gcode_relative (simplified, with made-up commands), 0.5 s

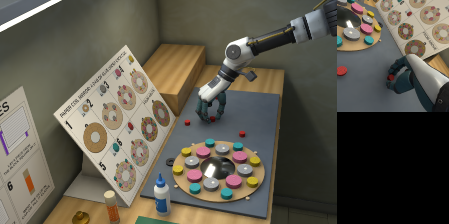R 328 -606 26, 0 0 -100, 98 22 0, 22, tips 15 28 124, 24 64 126, 6 66 125, -10 40 66, -22 39 60. Base. Camera 553 383 684, -7 -85 -53, -99 12 -7

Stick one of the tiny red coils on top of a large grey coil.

G91 G1 X0.0 Y0.0 Z0.0 A0.0 B0.0 C0.0 S0.0
M100 (thumb) 0.3 8.0 0.1
M100 (index) 0.1 -11.1 0.2
M100 (middle) 0.0 -9.5 0.1
